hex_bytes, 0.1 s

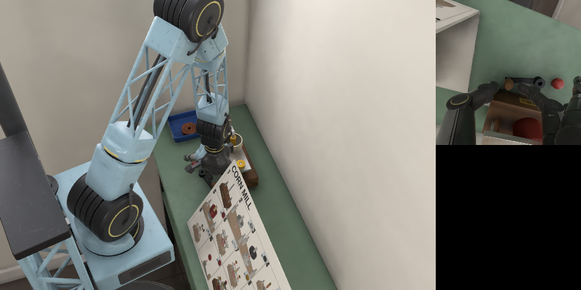R -18 1435 1041, 0 100 0, -53 0 85, 37, tips 0 -31 176, 30 125 157, 0 29 178, -30 124 157. Camera 1482, 0 77 64, 100 1 0

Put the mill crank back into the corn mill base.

8017FD833800800800C16800800800800800800800800800800800800
